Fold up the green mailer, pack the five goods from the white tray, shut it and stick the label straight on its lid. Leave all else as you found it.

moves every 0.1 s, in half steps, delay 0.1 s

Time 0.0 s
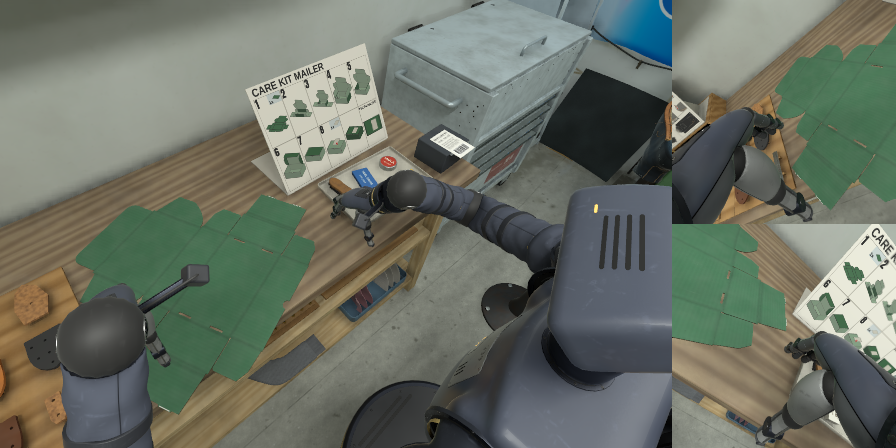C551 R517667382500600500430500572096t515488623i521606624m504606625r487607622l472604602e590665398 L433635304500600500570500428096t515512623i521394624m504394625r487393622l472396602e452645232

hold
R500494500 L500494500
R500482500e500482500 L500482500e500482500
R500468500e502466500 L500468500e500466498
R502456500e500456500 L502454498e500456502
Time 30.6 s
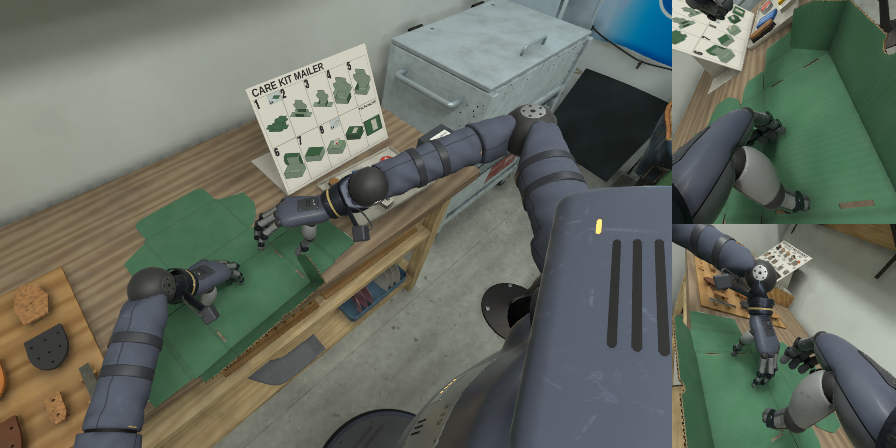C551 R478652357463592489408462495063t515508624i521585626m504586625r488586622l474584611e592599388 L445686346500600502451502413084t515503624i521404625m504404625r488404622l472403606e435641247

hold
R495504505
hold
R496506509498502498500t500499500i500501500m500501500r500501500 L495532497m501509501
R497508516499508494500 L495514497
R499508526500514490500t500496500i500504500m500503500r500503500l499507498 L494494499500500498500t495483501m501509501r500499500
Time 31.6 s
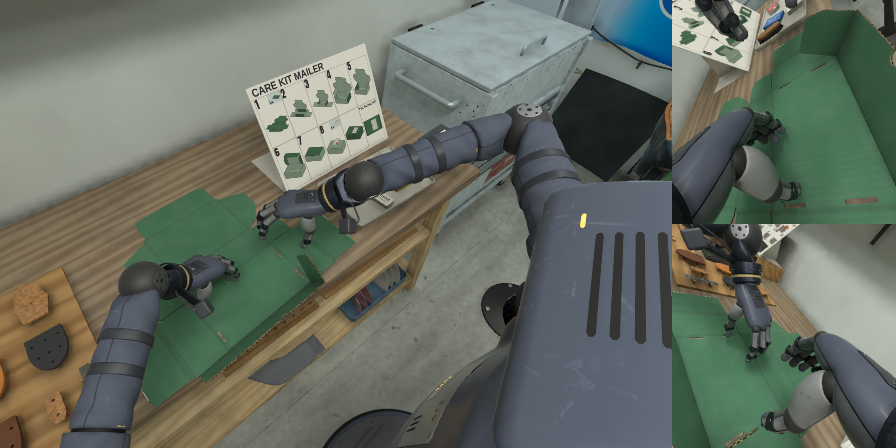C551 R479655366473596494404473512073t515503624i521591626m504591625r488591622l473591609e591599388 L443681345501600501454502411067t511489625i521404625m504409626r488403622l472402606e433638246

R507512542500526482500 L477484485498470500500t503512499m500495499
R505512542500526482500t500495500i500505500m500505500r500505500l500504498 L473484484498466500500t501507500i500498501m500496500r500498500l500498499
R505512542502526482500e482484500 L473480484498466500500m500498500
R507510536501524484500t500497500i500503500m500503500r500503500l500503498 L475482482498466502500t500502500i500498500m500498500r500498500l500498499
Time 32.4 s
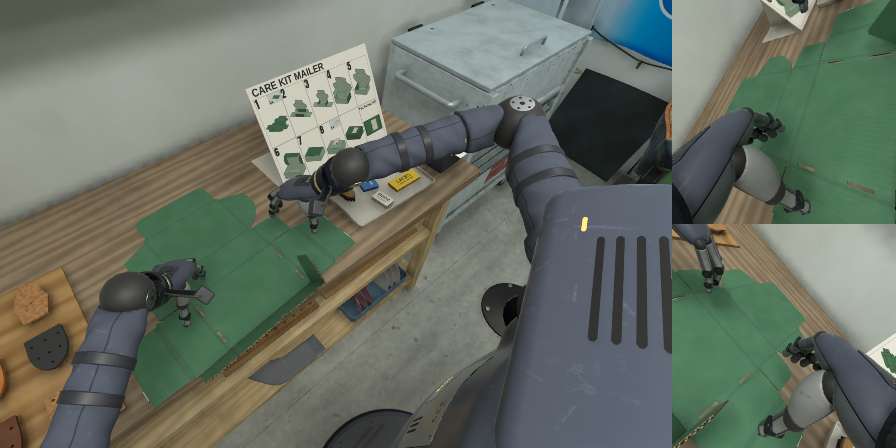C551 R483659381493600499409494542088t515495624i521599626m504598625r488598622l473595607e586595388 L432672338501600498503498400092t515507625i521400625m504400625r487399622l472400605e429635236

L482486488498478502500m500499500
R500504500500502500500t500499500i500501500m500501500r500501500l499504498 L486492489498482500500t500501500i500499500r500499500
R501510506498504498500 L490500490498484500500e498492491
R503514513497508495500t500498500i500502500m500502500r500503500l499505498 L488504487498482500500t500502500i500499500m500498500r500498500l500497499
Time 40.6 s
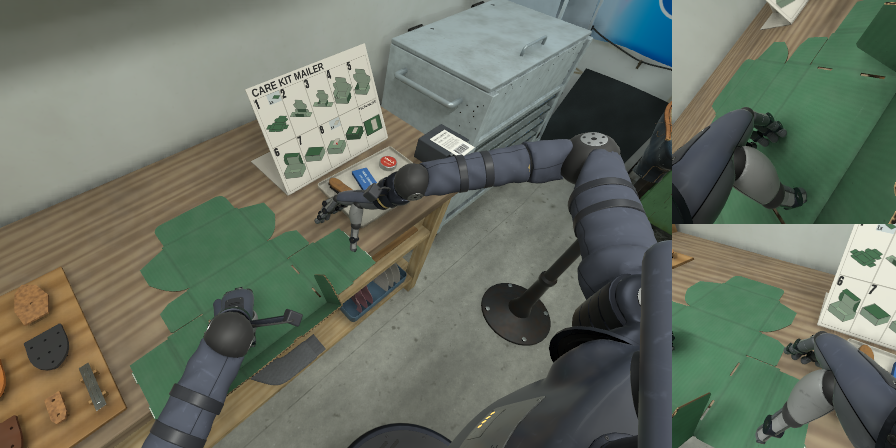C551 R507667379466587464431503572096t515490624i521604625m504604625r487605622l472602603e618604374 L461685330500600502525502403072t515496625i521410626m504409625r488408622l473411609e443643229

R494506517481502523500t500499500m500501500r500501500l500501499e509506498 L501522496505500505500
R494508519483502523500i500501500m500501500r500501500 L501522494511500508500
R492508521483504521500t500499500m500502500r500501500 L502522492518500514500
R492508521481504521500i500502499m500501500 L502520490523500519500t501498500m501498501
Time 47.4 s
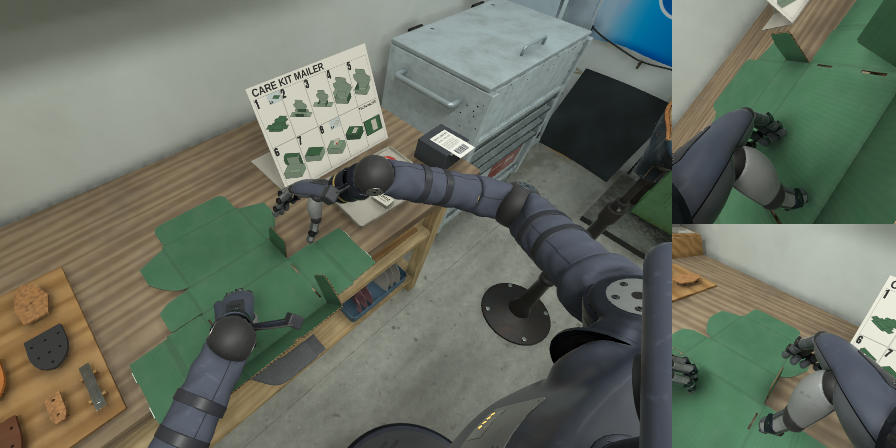C551 R484652373468592479424488563081t515499625i521595626m504595626r487595622l472595607e597633372 L461686330499600503526503403070t517494625i521409625m504409626r488408622l473409609e444645228

R493502466515488487500t500503500i500497500 L488452498503498495500t498503500m500499500
R491510445515486485500t500505500i500498500m500499499e469490502 L473452490506498491500t496510500i500496500m500495500r500496500l499495498
R488518432516484481500t500499500i500499500e459488502 L448456485510496482500
R487522426517482479500t500505500i500497500m500498500e451492498 L425458480514492474500t498508500i500496500m500495500r500496500l499493497
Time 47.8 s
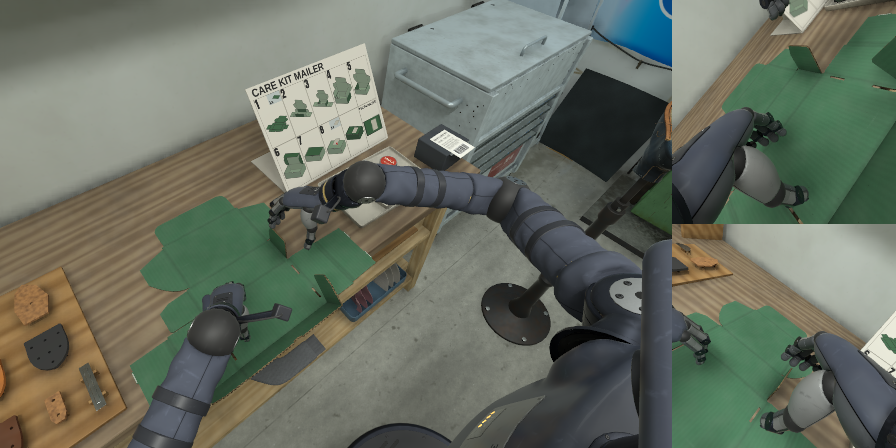C551 R482653364480597488416489554073t515503625i521591626m504591625r487591621l472593608e591630373 L458676329505600506527504404075t516497625i521406626m504407626r488406622l473408608e442640227

R487522426517482479500t501516500i500492500m500495500e444498492 L411456477514492470500t499507500i500495500m500495500r500495500l500494497
R490518432516484481500t500501500i500500499m500499501 L414454474515492468500t499507499i500493500m500493500r500493500l500493497
R493514447511488486500t500494499m500502500l501499501 L424460472517490469500t500505499
R495510466508492491500i500505500 L437474470519486469500t500504499i500497500m500495500r500496500l499494497
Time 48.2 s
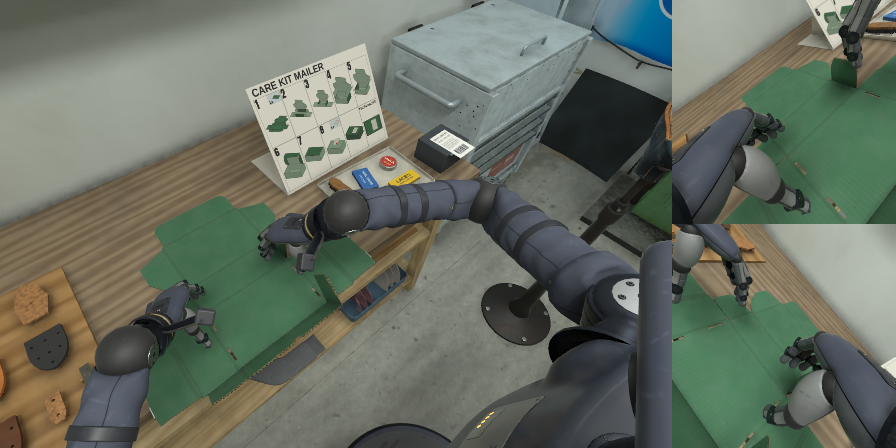C551 R480657349495600499409496542064t515509625i521587625m504589625r487591621l472593608e579629371 L440666324526595517535508407092t515507625i521398625m504400626r487399622l473402606e439635215

R497504485l501500500 L449486469520486472500
R499502496500498498500t500499500l500501500 L458494467520486474500t500503499i500498499m500497499r500497500l499496498
R502500500 L464496468520486474500i500497499
L467496471519486475500i500496499m500498500r500498500
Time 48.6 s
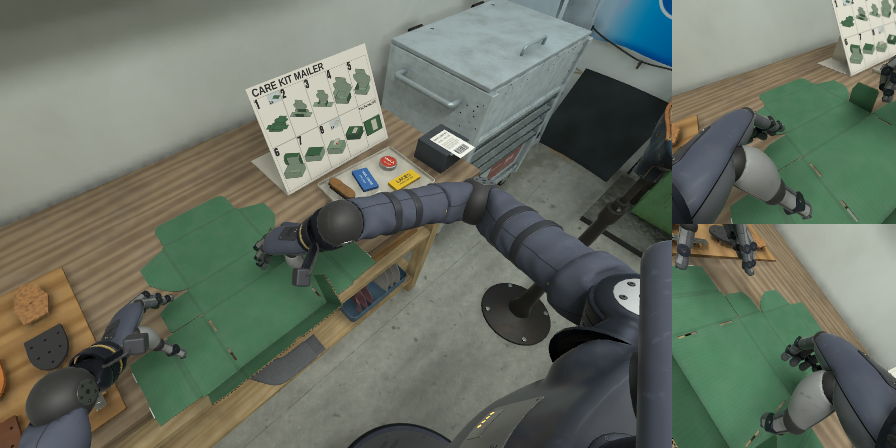C551 R480658346498600501408498539073t515503624i521591625m504591625r487591621l473592608e575629370 L429663318543584535547513412096t515510624i521399626m504395625r487395622l472397603e440635204

L474498476514488481500l500499499
L483500484509492486500t500501500i500497499
hold
hold
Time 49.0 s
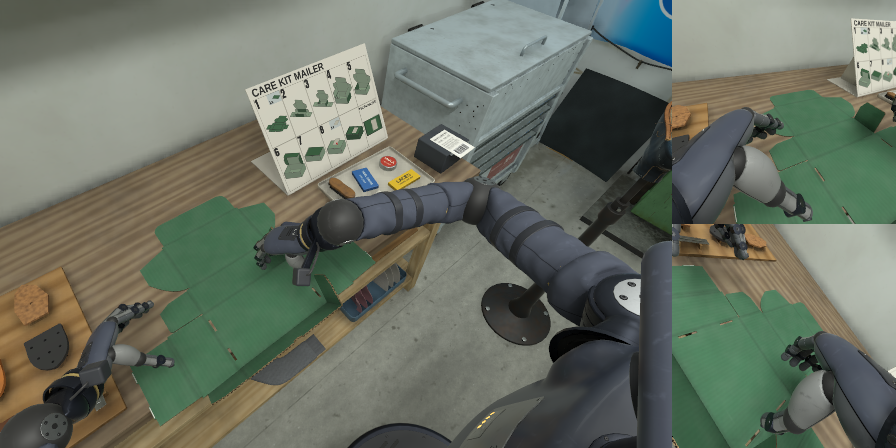C551 R480658346498600501408498539073t515503624i521591625m504591625r487591621l473593608e575628370 L425662314550573546555514418096t515512623i521394624m504394626r487393622l472398604e442637197

hold
L500500500
R500508500
R498526500 L498502500500500498500
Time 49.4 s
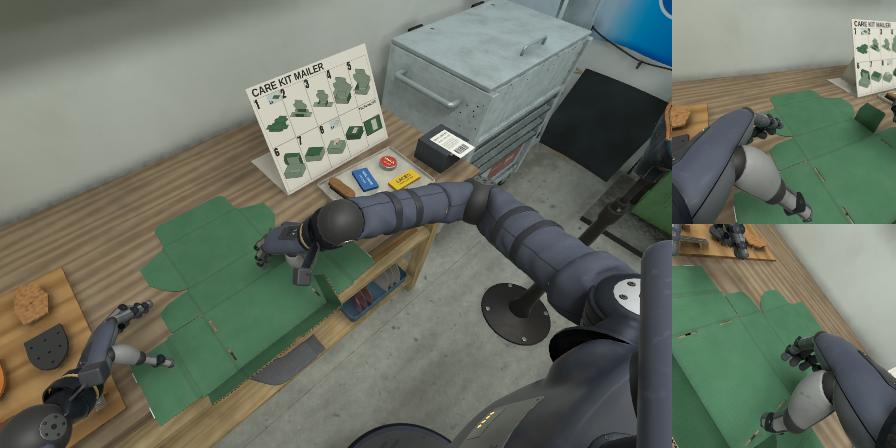C551 R480658347498600501408498539073t515503624i521591625m504591625r487591621l473593608e575629370 L425662314550573546555514418096t515512623i521394624m504394626r487393622l472399604e442637197

R498550500 L498504500501500496500
R496576499 L496506499499498494500
R498592500 L492508498499496494500
R498592500e511538486 L492510498500496492500
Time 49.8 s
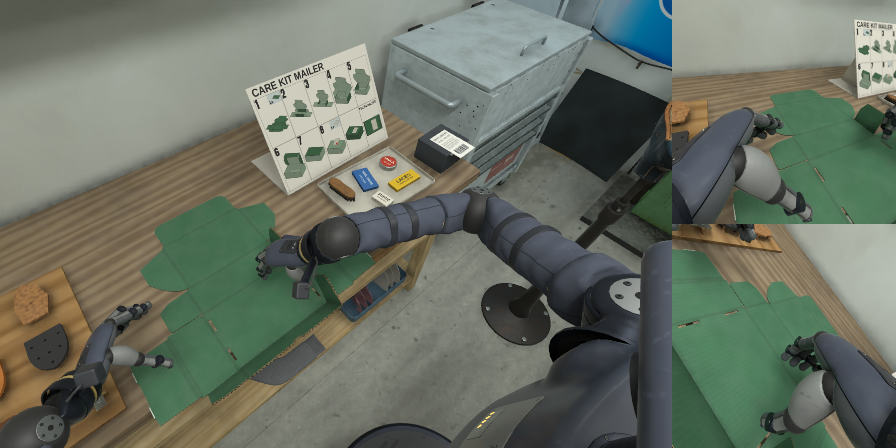C551 R479671346499600501408498539073t515503624i521591625m504591625r487591621l473593608e576634369 L424663314552572546556512418096t515512623i521394624m504394626r487393622l472399604e442638198

R498582500e509530488 L492510498500496492500
R498558498 L488510498500496490500
R500536498 L489512496501496488500
R502522498502500502500 L489514496501496488500
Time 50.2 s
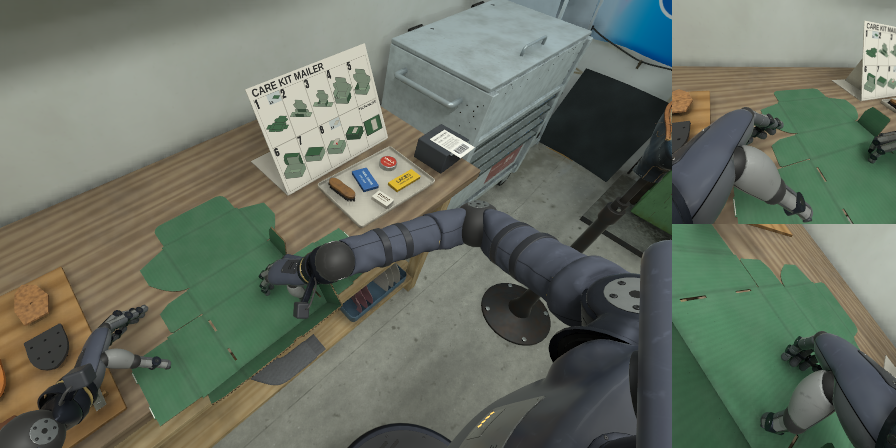C551 R479686346498600501408498539074t515502624i521591625m504590625r487591622l473593608e578641366 L422665313556567548559508420096t515512623i521394624m504394626r487393622l472399604e443639198

R505524497507500506500 L488514498500496490500
R507524497514500511500 L487514501498496489500
R509524496519500516500t501502501m501501501 L487512501498496489500
R509524496525500519500t501503501 L489510502500496492500
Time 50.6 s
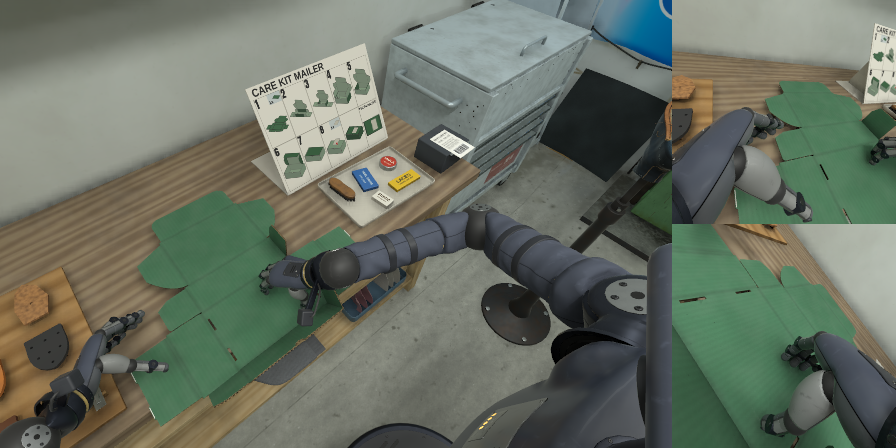C551 R479686346492599508408489538074t514501624i521591625m504590625r487591622l473593608e579642365 L420667313560563550562503422096t515512623i521394624m504394626r487393622l472399604e443641199

R509524496526500522500m501502501 L491508502499498494500
R507524497528500524500m501502501 L491508502499498496500
R506526501524500521500t501503501e526530485 L494512507
R504526503519500516500t502503501e521524488 L496528518
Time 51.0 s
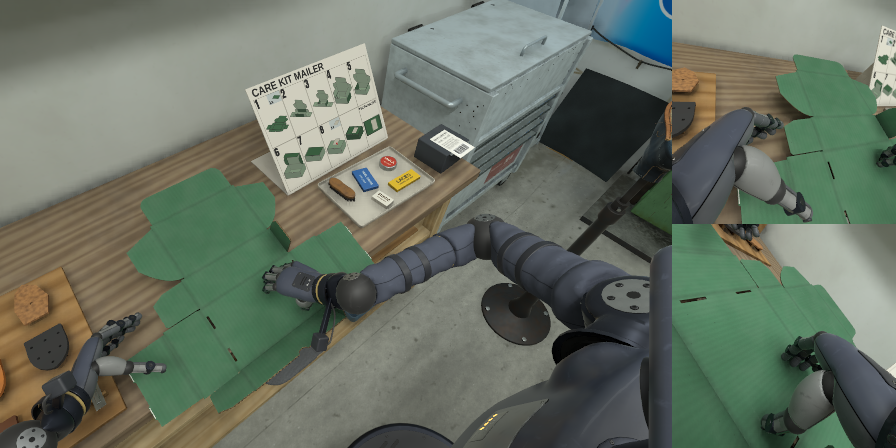C551 R480684345476593526412468534074t514502624i521591625m504590625r487591622l473593608e584648363 L419669312561560551564500423096t515512623i521394624m504394626r487393622l472399604e444641200

R501528506514500511500t502503501e517520489 L497540526
Rt502501500 L498546530
Rt502505500i500498500m500499500 L504540531
R498528512502502502500t502509500i500495500m500497500 L516522532
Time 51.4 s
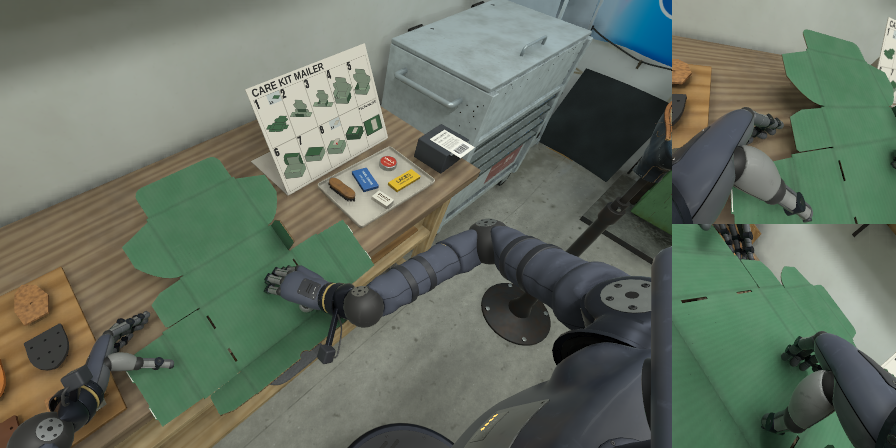C551 R480684344470590533414460532074t514502624i521591625m504591625r487591622l473593608e586650362 L419676317561560551564500423096t515512623i521394624m504394626r487393622l472399604e445645205

R498528512t502512500i500494500 L527504528
Rt502509501i500497501 L530494523498500502500
Rt502507501i500500501m500498500 L526482514495500505500e488478487
Rt502505501i500501500 L522466503494500507500
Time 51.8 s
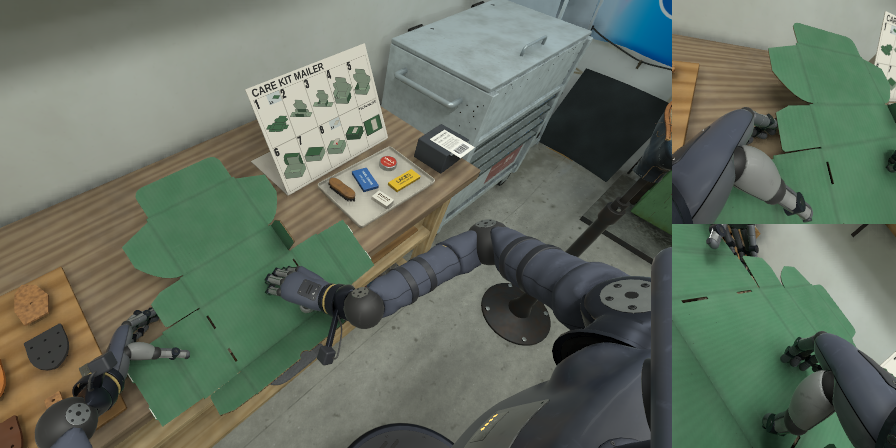C551 R480684344470589533414459532071t513503624i521587626m504590625r487591622l473593608e586650362 L425676322561562550564500423096t515512623i520394624m504394626r487393622l472399604e445646207

Rt502504501 L526456495492500509500i501501500
Rt502503501i500502500m500501501 L539452498490500510500
Rt502503501 L550456506487500514500
Rt503502501 L557470520484502517500
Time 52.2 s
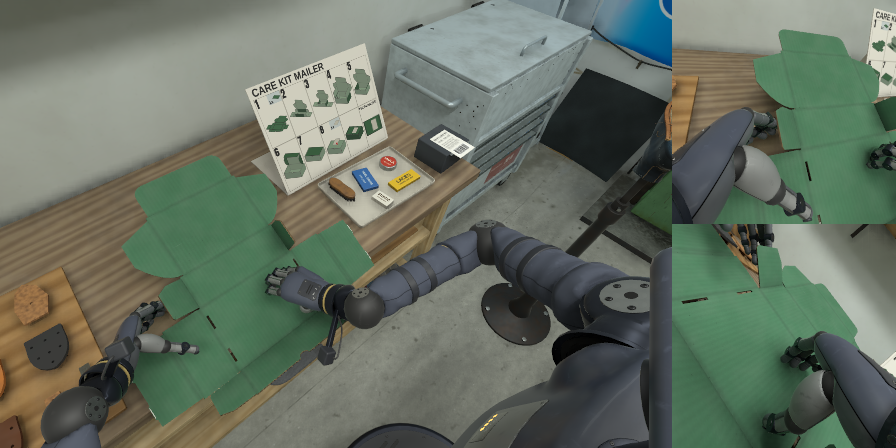C551 R480684344470589533414459532070t513503624i520587626m504589625r487591622l473593608e586650362 L433666320555569546564500423096t515512623i521394624m504394626r487393622l472399604e442639202

R497528516500500500500 L556486534482502519500
L552502546481500521500i501502501
R497528514t502502500 L541514549481500523500
Rt502504500 L527524545481502523500
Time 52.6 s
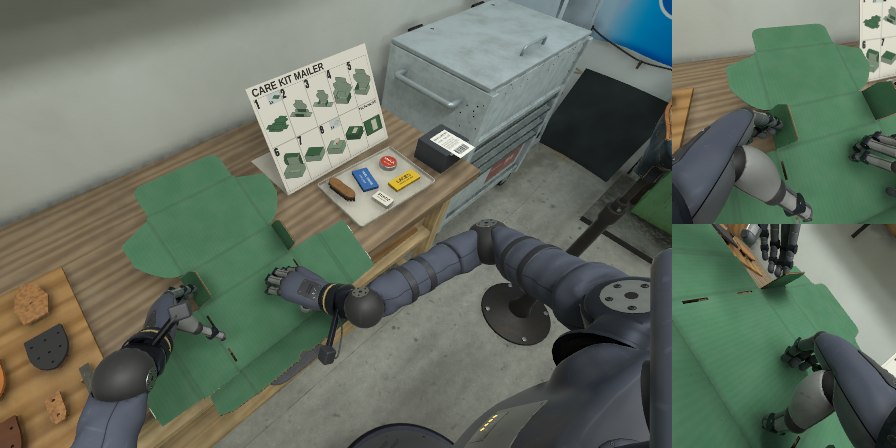C551 R480684344470589533414459531071t513503624i521589626m504589625r487591622l473593608e586650362 L445664326543582537564500423096t515512623i521394624m504394626r487393622l472399604e439636209

L516528540479502524500
L509530535479500524500
Rt502502501 L506528530479500522500m501500500
L501524523484500519500i500499500
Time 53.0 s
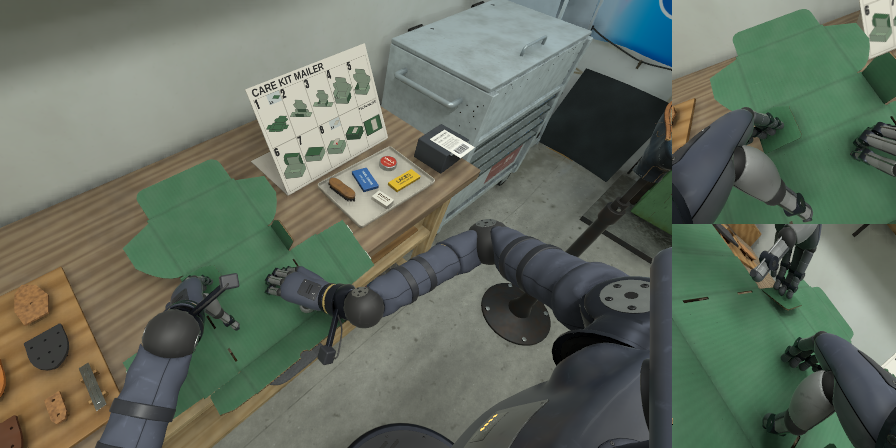C551 R480684344470590533414460532071t513503624i521589626m503589625r487591622l473593608e586650362 L449669333528593523564500423096t515512623i522395624m503394626r487393622l472399604e439637223

L500518518489500512500
Rt503500500i500502499 Lm501498500
hold
Rt504500501
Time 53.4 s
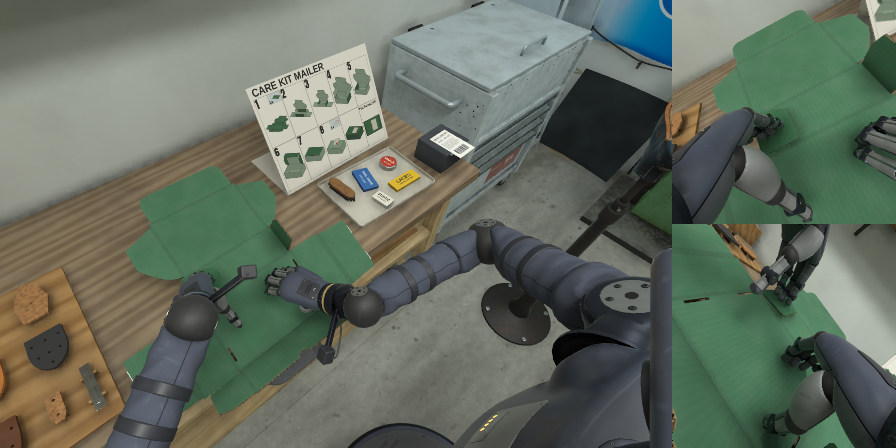C551 R480684344471590533414461532072t512503624i521590625m504590626r487591622l473593608e585650362 L449671335520597517564501423096t515512623i522394624m504395625r487393622l472399604e440637229

Rt505500501
Lm501497499
Rt506500501
L495506503
Rt506500501 L493500496504502491500m501497500
R497528514t506500501 L488492487510502484500
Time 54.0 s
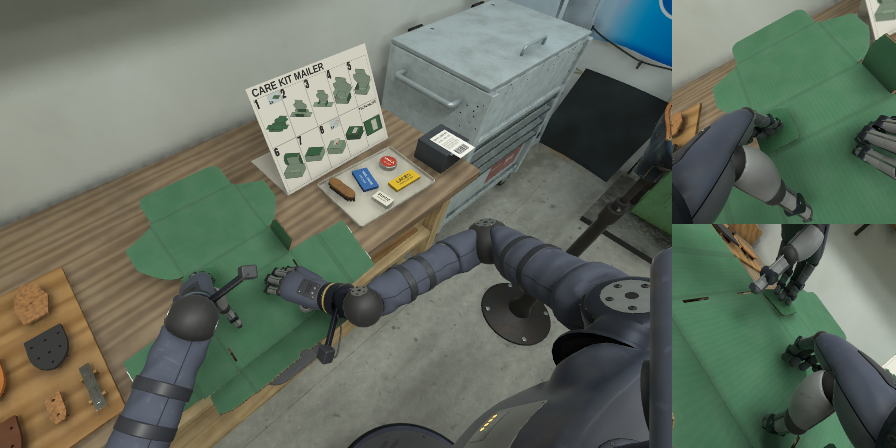C551 R480684344471590533414461532073t513503624i521591625m504590626r487591622l473593608e585650362 L449671335520597517564501423096t515512623i522394624m504395625r487393622l472399604e440636229

Rt506500501 L485486476517500477500m500497500
Rt506501501m500501500 L482480470520500474500e494494431
Rt507501501m500502500 L478480469520500472500
L474484470520500472500m499501500
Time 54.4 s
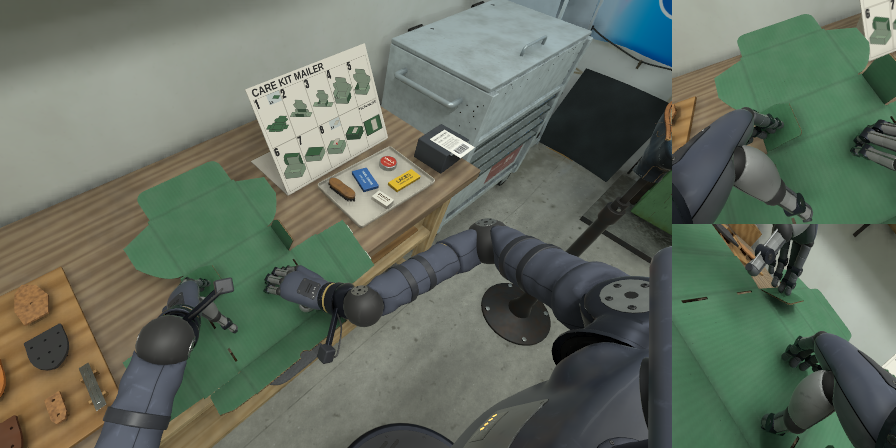C551 R480684344470590533414460531073t514502624i521591625m504589625r487591622l473593608e586650362 L447667330533590528564500423096t515512623i522394624m505392625r487393622l472399604e439636218

L460494469520500474500m499502500
Rt507502500m500503500 L447506472519500475500
L444522482519500477500
Rm500503501 L446536497516500481500
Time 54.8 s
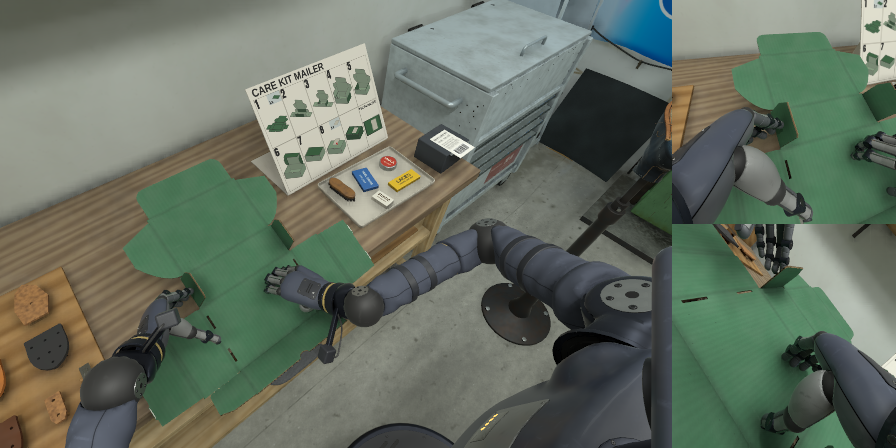C551 R480684344470590533414460531073t514502625i521591625m504590625r487591622l473593608e586650362 L441664323550576541564500423096t515512623i522394624m504393625r487393622l472399604e440636205

L450552512514500481500
Rt507502501 L461560522512500482500
L472552525509500488500
Rt508502501 L492534527506500493500
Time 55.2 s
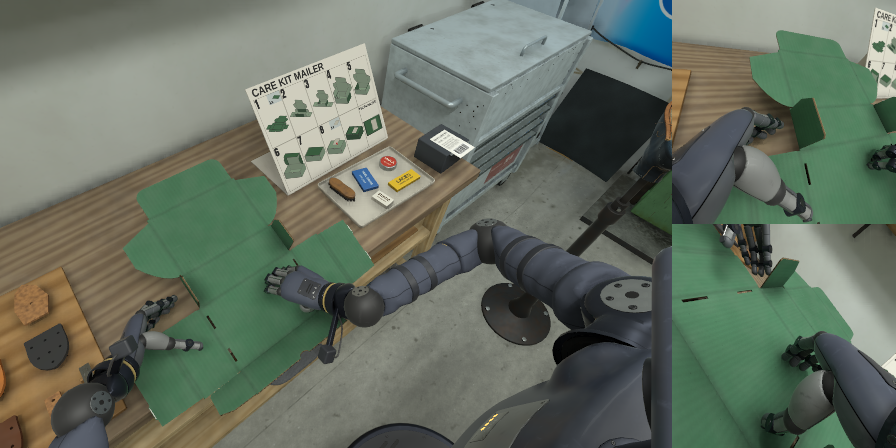C551 R480684344470590533414460531073t514502624i521591625m504590625r487591622l473593608e586650362 L431673324560563549564500423096t515512623i522394624m504393625r487393622l472399604e443642206

L517516534
Rm499504502 L535506538
Rt508503501 L539504539e496498518
R496528511498502502500 L528508532
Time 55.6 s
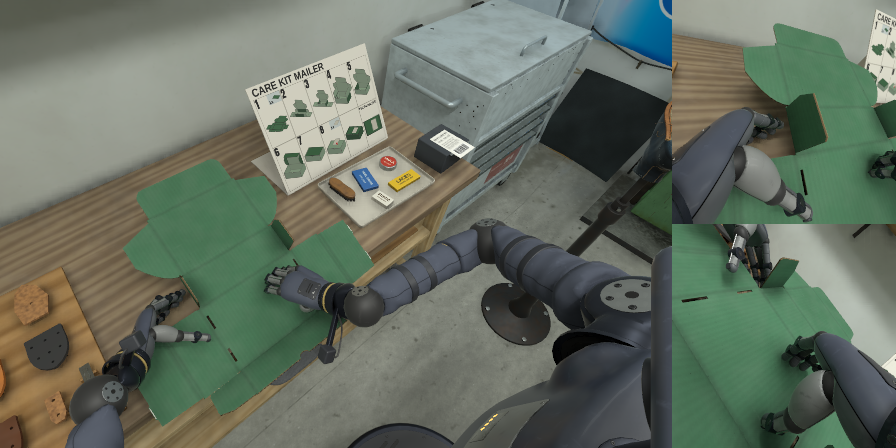C551 R480684344470590533414460531073t514502624i521591625m504590625r487591622l473593608e586650362 L435676330562560551563500423096t515512623i522394624m504393625r487393622l472399604e445646212

R495530513495502497500 L514518519i500501500
R493530513489502492500t508502500 L509528508
R493532515482502486500m501504500 L510524500
R493532515477502483500 L514510491i502504502
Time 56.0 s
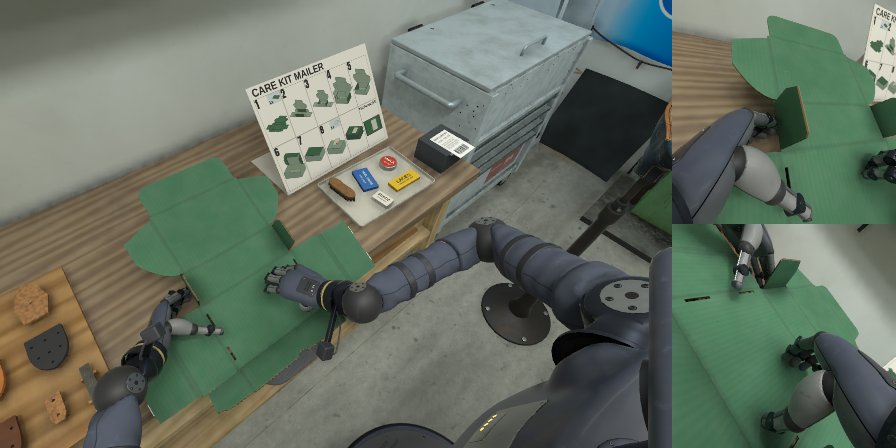C551 R480684345473592530413464533073t515503625i521591625m503590626r487591622l473593608e585649363 L438679334561560551564500423096t515512623i519392623m504393625r487393622l472399604e445647214

R493534513475502481500 L521494480i503506503l500498499
R496532511476502479500m500505502 L528486475
R498534512474502476500i501500501e480482506 L533484478i505511505l499497498
R498534512476502477500t504504501m500507503e480482506 L532488484i506513506
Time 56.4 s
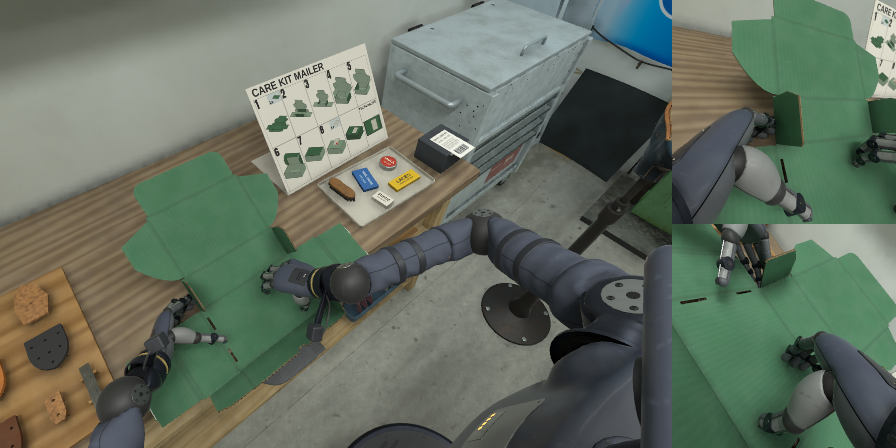C551 R479685345485598515409481537073t518502624i521590625m504589624r487591622l473593608e582645364 L441679329561560551565499424096t515512623i516387621m503393625r487393622l472397603e445646208

R500532510479502481500t503504501i500501501 Li507515506
R503530507484502486500t502505500i500502500m499508502 L507498508i508514505
Rt501505500m499509502 L486504518i507513505m501501501
L462508523499506506500i506509503
